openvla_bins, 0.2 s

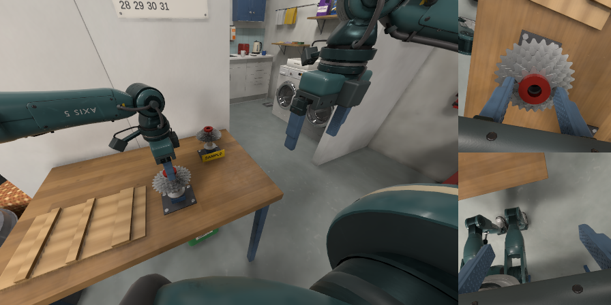R 174 -35 317, 0 79 62, 91 -26 33, 110. L -180 51 457, 0 79 62, -50 -54 68, 52. Base. Camera 467, 0 -79 -62

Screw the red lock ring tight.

128 128 128 128 128 128 255 128 128 128 128 126 126 121 128 128 128
